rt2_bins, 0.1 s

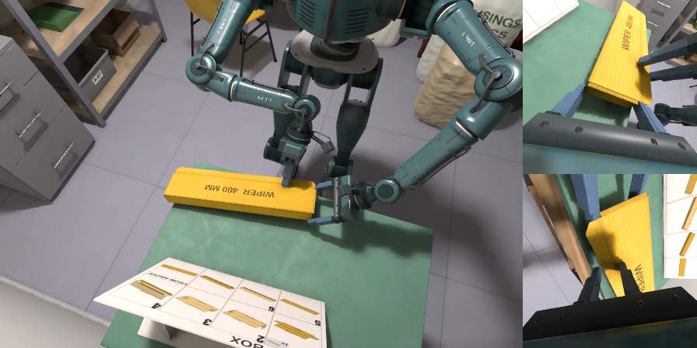R 476 0 56, 59 -4 -80, 80 -1 60, 33. L 525 90 45, 18 -78 -61, -97 -24 2, 85. Base. Camera 906 110 871, -45 -20 -87, -34 94 -4

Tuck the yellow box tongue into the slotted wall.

0 128 127 129 128 127 126 184 128 130 126 130 127 128 77 128 128 128
